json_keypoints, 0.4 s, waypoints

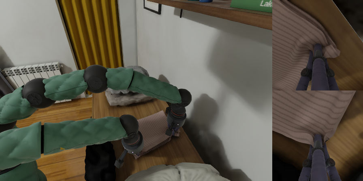R 431 457 36, -2 22 -97, 88 47 9, 8. L 527 653 24, -7 3 -100, 88 48 -4, 9. Camera 632 164 645, -44 67 -59, 85 53 -3
{"right": {"points": [433.0, 430.8, 152.8, 418.3, 450.9, 34.5, 442.8, 464.0, 37.0]}, "left": {"points": [535.2, 648.6, 143.4, 539.8, 659.5, 23.1, 514.6, 645.9, 24.3]}}

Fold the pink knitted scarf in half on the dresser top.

{"right": {"points": [432.6, 429.2, 151.9, 400.2, 439.6, 31.9, 459.9, 471.7, 37.9]}, "left": {"points": [535.1, 650.3, 143.5, 557.8, 670.5, 22.5, 497.5, 637.5, 25.2]}}
